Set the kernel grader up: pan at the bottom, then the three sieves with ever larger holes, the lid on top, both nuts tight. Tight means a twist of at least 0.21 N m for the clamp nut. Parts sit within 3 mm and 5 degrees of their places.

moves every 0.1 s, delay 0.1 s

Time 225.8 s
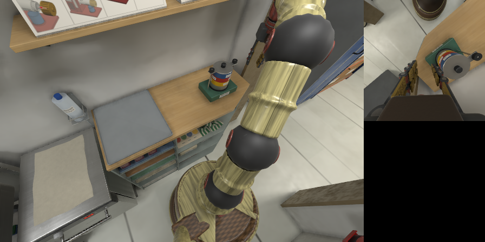C558 R597623418498600504401498515042e557542318

hold
hold
hold
hold
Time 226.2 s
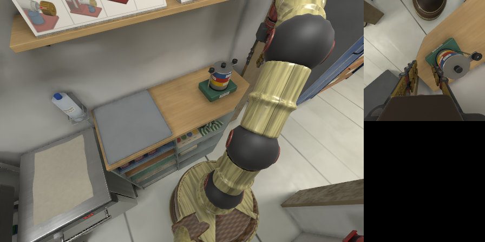C558 R597623418498600504401498515042e557543318

done
